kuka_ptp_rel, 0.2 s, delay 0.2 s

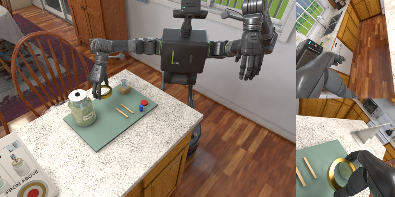R joints 111 76 -75 105 -102 87 -143, 486 -414 150, 0 0 -100, 99 -17 0, 86, tips 15 -4 125, 24 97 125, 6 97 125, -10 41 57, -21 40 52. L joints 134 28 -73 64 -98 105 -145, 542 188 378, 0 0 -100, -100 0 0, 96, tips 15 12 123, 21 -106 124, 4 -106 125, -13 -107 122, -28 -104 102. Torso joints 210. Base. Camera 1244 -86 832, -73 -9 -68, -12 99 0

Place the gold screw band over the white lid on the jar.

R: PTP_REL {A1 1.76, A2 -4.41, A3 0.64, A4 -11.84, A5 -0.97, A6 0.70, A7 -7.73}
R: GRIP(71.5)
R: SET_thumb({thumb_x -0.7, thumb_y -1.4, thumb_z 0.0})
R: SET_ring({ring_x 0.4, ring_y 1.7, ring_z -0.7})
L: PTP_REL {A1 -0.36, A2 -0.21, A3 1.06, A4 -0.15, A5 -0.80, A6 0.58, A7 -0.14}
